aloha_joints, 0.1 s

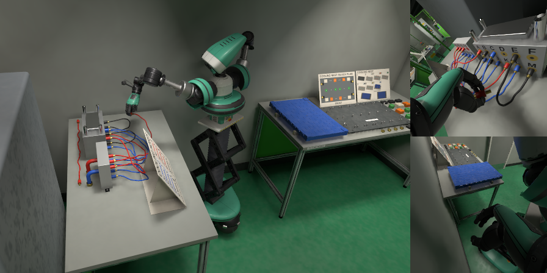R joints -13 139 30 137 -50 101 50, 251 -291 1140, 26 -42 -87, -94 -30 -13, 29, tips 15 25 124, 24 69 125, 6 68 125, -10 40 66, -21 39 59. L joints -39 130 22 103 -87 94 -25, 412 440 1030, 3 8 -100, 50 -86 -5, 14, tips 15 -31 124, 24 -59 125, 6 -61 125, -10 -42 56, -22 -42 51. Torso joints 321. Base. Camera -1098 1496 2093, 52 -65 -56, -74 -66 8
[-0.674, 2.267, 0.380, 1.794, -1.516, 1.635, -0.442, 0.14, 0.015, -0.031, 0.124, 0.024, -0.059, 0.125, 0.006, -0.061, 0.125, -0.010, -0.042, 0.056, -0.022, -0.042, 0.051, -0.229, 2.423, 0.524, 2.386, -0.872, 1.757, 0.881, 0.30, 0.015, 0.025, 0.124, 0.024, 0.069, 0.125, 0.006, 0.068, 0.125, -0.010, 0.040, 0.066, -0.021, 0.039, 0.059, 0.321, 0.000, 0.000, 0.000]

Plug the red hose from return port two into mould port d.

[-0.665, 2.255, 0.350, 1.787, -1.542, 1.628, -0.298, 0.00, 0.016, -0.043, 0.121, 0.023, -0.052, 0.123, 0.006, -0.056, 0.123, -0.011, -0.042, 0.056, -0.022, -0.042, 0.051, -0.230, 2.424, 0.524, 2.385, -0.872, 1.757, 0.881, 0.30, 0.015, 0.025, 0.124, 0.024, 0.069, 0.125, 0.006, 0.069, 0.125, -0.010, 0.041, 0.066, -0.021, 0.039, 0.059, 0.321, 0.000, 0.000, 0.000]
